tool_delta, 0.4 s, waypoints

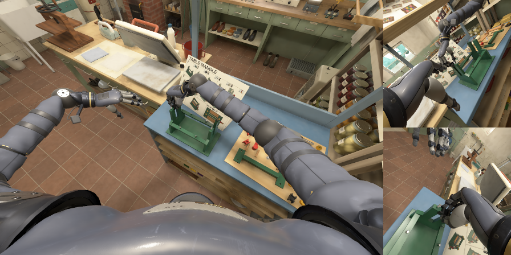R -90 545 471, -9 99 4, -84 -10 53, 18, tips 15 29 125, 21 62 126, 3 62 125, -11 63 122, -29 73 111. L -281 496 398, 41 90 15, -84 44 -33, 96, tips 15 12 123, 21 -106 124, 4 -106 125, -13 -107 122, -28 -104 102. Base. Camera 747, 0 85 52, 100 0 0

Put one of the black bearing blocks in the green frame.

R499499511500494499486t500515496i499491497m501495498r500500500l500500500 L500500500
